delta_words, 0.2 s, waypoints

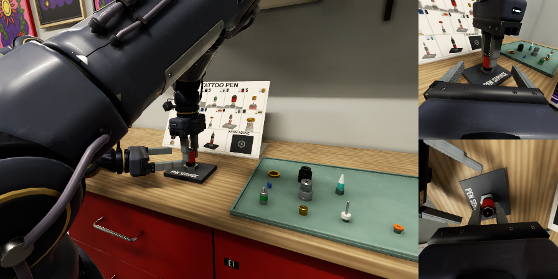R -63 228 603, 1 100 0, 58 -1 82, 29. L -114 224 584, 92 9 39, 39 0 -92, 110. Base. Camera 288, -1 29 96, 100 3 0

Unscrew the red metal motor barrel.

R left 1 near 1 ccw 20 tipleft 1 close 29 L right 0 tipaway 0 B500500500
